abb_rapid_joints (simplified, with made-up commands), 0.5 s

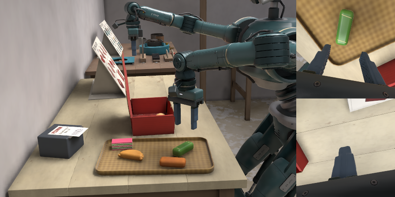R joints 101 47 -81 64 -91 108 -161, 550 -374 231, 0 0 -100, -3 -100 0, 0. L joints 114 57 -118 117 -81 77 -82, 402 245 98, 0 0 -100, 67 -74 0, 56. Torso joints 325. Base. Camera 579 1367 538, -5 -95 -30, -100 6 -4
T_ROB_R: MoveAbsJ [100.8,46.8,-81.2,63.9,-90.5,108.0,-160.8], v10, fine, tool0;
T_ROB_R: g_MoveTo 0.0;
T_ROB_L: MoveAbsJ [114.4,56.6,-118.2,116.9,-81.3,77.4,-81.7], v10, fine, tool0;
T_ROB_L: g_MoveTo 56.3;
Set_torso [324.9];
Set_base [0.0,0.0,0.0];

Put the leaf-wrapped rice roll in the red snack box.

T_ROB_L: MoveAbsJ [106.5,57.0,-120.8,111.7,-87.6,71.0,-85.0], v150, fine, tool0;
T_ROB_L: g_MoveTo 47.9;
Set_base [-0.2,-0.1,0.0];
